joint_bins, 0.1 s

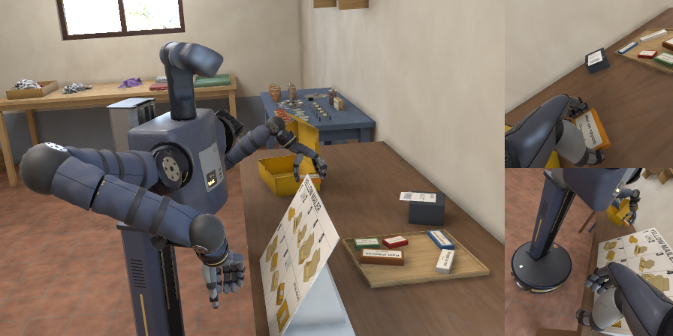R joints 23 114 -43 125 -40 63 80, 271 -359 915, 0 0 -100, -17 99 0, 42, tips 15 18 124, 21 75 126, 4 75 125, -12 75 121, -28 78 109. L joints -40 34 65 136 67 -82 13, 288 465 899, 9 -16 -98, -95 -30 -4, 70, tips 15 -5 124, 21 -90 125, 4 -90 125, -12 -90 122, -27 -83 111. Torso joints 632. Base. Camera 691 -1257 1517, -32 90 -31, 95 32 -6

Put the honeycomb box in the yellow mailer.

128 128 128 128 128 128 128 111 128 128 128 128 128 128 128 128 128 128 128 128 128 128 128 124 120 140 124 134 127 119 145 128 128 128 128 128 128 128 128 128 128 128 128 128 128 128 128 128 128 128
